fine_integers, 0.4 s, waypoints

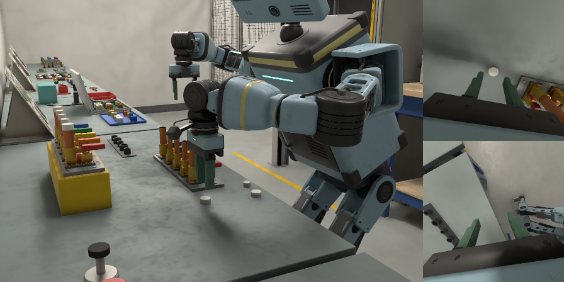R 308 -432 163, 0 0 -100, -99 16 0, 60. L 500 216 57, 0 0 -100, 2 -100 0, 44. Base. Camera 877 1118 408, -39 -89 -25, -91 40 -1
30830,-43169,16285,20347,-23922,7,6029,50039,21578,5677,31391,248,-38,4358,0,0,0

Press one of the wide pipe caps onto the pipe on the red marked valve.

30824,-43169,16279,20346,-23940,11,6029,50102,21582,1592,31390,249,-35,4258,-9,11,0
